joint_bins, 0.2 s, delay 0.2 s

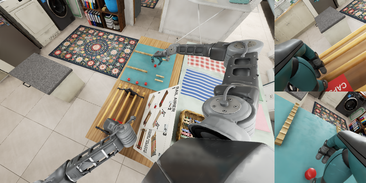R joints 45 88 -76 82 113 -24 -29, 473 -613 923, 0 0 -100, 99 11 0, 41, tips 15 19 124, 24 75 125, 6 75 125, -10 40 66. L joints 59 20 -99 125 19 -114 118, 351 14 962, 8 3 -100, -94 -33 -9, 12, tips 15 -32 124, 24 -59 125, 6 -59 125, -10 -43 56. Torso joints 446. Base. Camera 200 -45 1588, 28 -31 -91, -74 -67 0

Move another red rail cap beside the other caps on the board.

126 125 127 124 133 131 122 111 128 128 128 128 128 128 128 128 128 128 128 128 159 119 127 116 160 139 133 73 128 128 128 128 128 128 128 128 128 128 128 130 126 128 128 128
